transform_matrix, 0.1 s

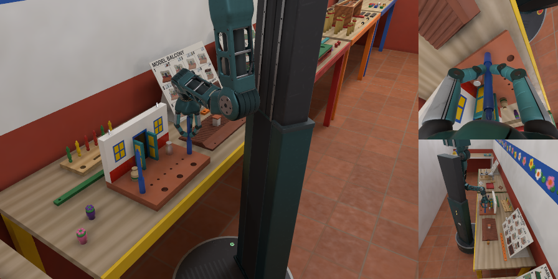R 104 -235 122, 1 2 -100, 46 89 2, 8, tips 0 -13 152, 10 6 152, -11 6 152. Base. Camera 424 821 774, -30 -79 -53, -94 35 0
matrix: -0.889 0.458 0.010 0.104 0.458 0.889 0.016 -0.235 -0.001 0.019 -1.000 0.122; gripper: 0.008; thumb: 0.000 -0.013 0.152; index: 0.010 0.006 0.152; middle: -0.011 0.006 0.152
base: 0.000 0.000 0.000

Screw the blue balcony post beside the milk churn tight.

matrix: -0.710 0.704 0.014 0.104 0.704 0.710 0.012 -0.236 -0.001 0.019 -1.000 0.122; gripper: 0.000; thumb: 0.000 -0.005 0.148; index: 0.001 0.000 0.146; middle: 0.000 0.000 0.146
